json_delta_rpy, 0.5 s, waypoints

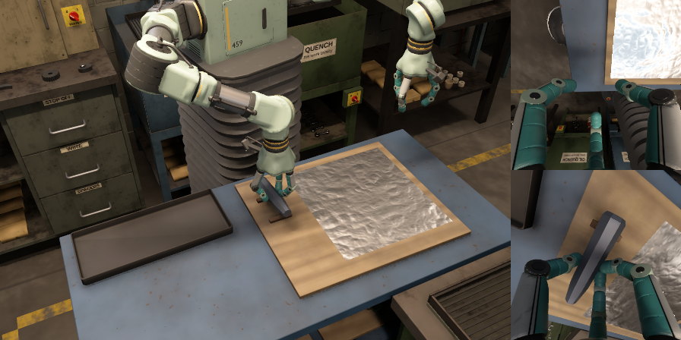R 497 -184 71, 0 1 -100, 19 98 0, 20, tips 0 -30 146, 10 9 141, -3 9 143. L 505 246 182, 0 0 -100, 33 -94 0, 64, tips 0 40 146, 35 -20 147, -34 -20 147. Camera 1253 -711 921, -65 40 -64, 55 83 -4

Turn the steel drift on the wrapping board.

{"right": {"position": {"x": 18.1, "y": 52.8, "z": 4.1}, "rotation": {"roll": -0.9, "pitch": 0.4, "yaw": 17.1}, "grip": 0.04, "thumb": {"thumb_x": 0.0, "thumb_y": 29.4, "thumb_z": -14.5}, "index": {"index_x": 0.2, "index_y": -15.4, "index_z": -3.9}, "middle": {"middle_x": 5.0, "middle_y": -27.9, "middle_z": -13.0}}, "left": {"position": {"x": -0.2, "y": 0.2, "z": 0.1}, "rotation": {"roll": 0.1, "pitch": 0.0, "yaw": 0.0}, "thumb": {"thumb_x": 0.0, "thumb_y": 0.3, "thumb_z": 0.0}, "index": {"index_x": 0.0, "index_y": -0.5, "index_z": -0.1}, "middle": {"middle_x": -0.7, "middle_y": -0.4, "middle_z": -0.1}}}
